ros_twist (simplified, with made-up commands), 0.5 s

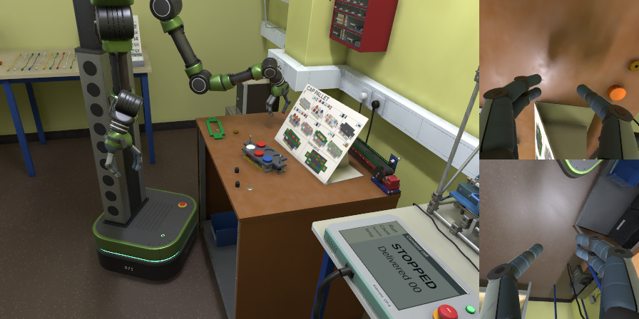R 207 -466 116, 16 0 -99, 55 83 9, 50, tips 0 -34 146, 12 33 146, -12 33 146. L 619 284 94, -3 -2 -100, 78 63 -4, 54, tips 0 37 146, 12 -35 146, -12 -35 146. Base. Camera 835 -1460 826, -19 84 -50, 97 24 4

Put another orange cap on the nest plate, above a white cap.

right_twist: {linear: {x: 0.000, y: 0.000, z: 0.000}, angular: {x: 0.00, y: 0.00, z: 0.00}}
right_gripper: {position: 0.050}
right_thumb: {thumb_x: 0.000, thumb_y: 0.000, thumb_z: 0.000}
right_index: {index_x: 0.000, index_y: 0.000, index_z: 0.000}
right_middle: {middle_x: 0.000, middle_y: 0.000, middle_z: 0.000}
left_twist: {linear: {x: 0.080, y: 0.223, z: -0.040}, angular: {x: 0.00, y: -0.01, z: 0.22}}
left_gripper: {position: 0.055}
left_thumb: {thumb_x: 0.000, thumb_y: 0.000, thumb_z: 0.000}
left_index: {index_x: 0.000, index_y: 0.000, index_z: 0.000}
left_middle: {middle_x: 0.000, middle_y: 0.000, middle_z: 0.000}
cmd_vel: {linear: {x: 0.000, y: 0.000}, angular: {z: 0.000}}
